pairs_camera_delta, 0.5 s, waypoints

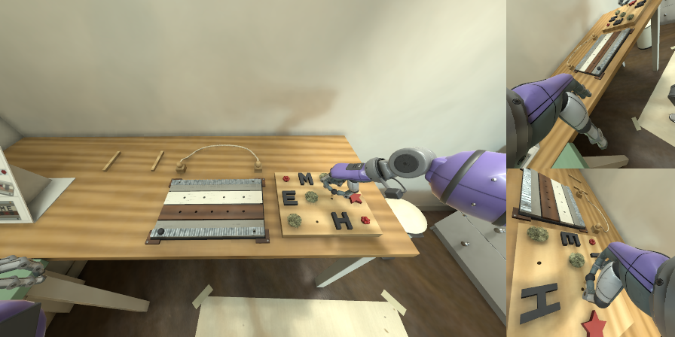R 266 78 558, 0 68 73, -77 -47 44, 5, tips 18 32 106, 19 60 108, 7 44 63, -10 42 56. L -458 248 305, 0 69 73, -50 63 -59, 93, tips 15 8 124, 21 -98 127, 4 -102 125, -12 -103 122. Base. Head 0 47. Camera 500, 0 -69 -73

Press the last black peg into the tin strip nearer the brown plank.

R: position x=-183 y=+52 z=-59 rotation rx=-0.2 ry=-0.1 rz=+0.0 grip=-5 thumb thumb_x=+0 thumb_y=+6 thumb_z=-4 index index_x=+0 index_y=-9 index_z=-5 middle middle_x=+0 middle_y=+0 middle_z=+0 ring ring_x=+0 ring_y=+0 ring_z=+0 | L: position x=+0 y=+0 z=+0 grip=+1 thumb thumb_x=+0 thumb_y=+0 thumb_z=+0 index index_x=+0 index_y=-4 index_z=-1 middle middle_x=+0 middle_y=+0 middle_z=+0 ring ring_x=+0 ring_y=+0 ring_z=+0 | base forward=+0 left=+0 turn_left=+0.0 | head pan=+0.0 tilt=+0.1
